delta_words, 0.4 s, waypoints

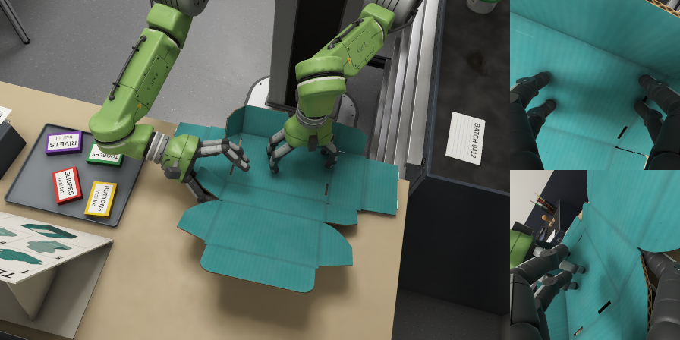R -25 780 390, 91 34 -23, -41 70 -58, 68, tips 19 -38 146, 18 46 147, -18 41 147, -18 -38 146. L 116 822 461, -3 100 -6, 99 3 13, 102, tips 18 58 147, 18 -60 146, -18 -58 146, -18 59 146. Base. Camera 841, 2 88 47, 100 -2 0

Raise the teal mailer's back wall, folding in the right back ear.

R down 3 away 3 tipnear 3 ccw 3 tipleft 1 close 20t500500500i500483499m500495500r500500500 L right 1 down 12 away 1 tipaway 4 tipright 1 close 2t500500500i500501500m500500502r500498501 B500500500
